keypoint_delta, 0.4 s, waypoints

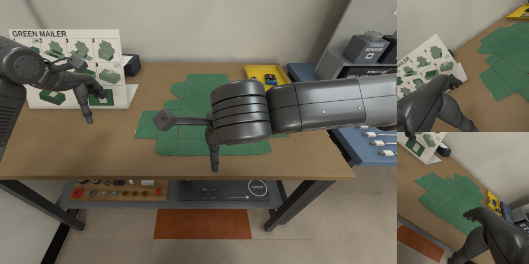R 38 341 272, 0 100 0, 0 0 100, 96, tips 15 -12 123, 21 106 124, 4 106 125, -13 107 122, -28 104 102. L -306 334 421, 10 99 1, 2 1 -100, 96, tips 15 12 123, 21 -106 124, 4 -106 125, -13 -107 122, -28 -104 102. Base. Head 0 37. Camera 1262, 0 73 69, 100 0 0

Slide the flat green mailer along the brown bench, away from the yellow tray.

R501500500500500500500499500 L640481619436488480471511477
